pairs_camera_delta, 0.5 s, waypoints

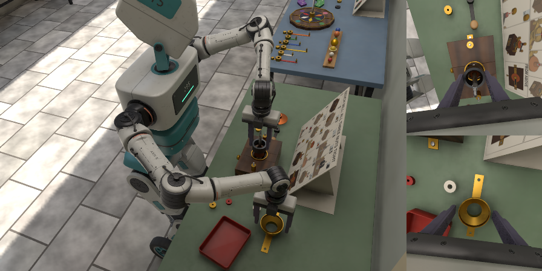R 240 310 1160, 8 70 71, 92 22 -33, 96. L 219 32 1287, 9 70 71, 92 22 -33, 54. Base. Camera 1093, -8 -70 -71

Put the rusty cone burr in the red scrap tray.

R: position x=-6 y=-55 z=-23 rotation rx=-0.1 ry=+0.0 rz=+0.0 grip=-40 | L: position x=-8 y=-71 z=-72 grip=-11 | base forward=+0 left=+0 turn_left=+0.0
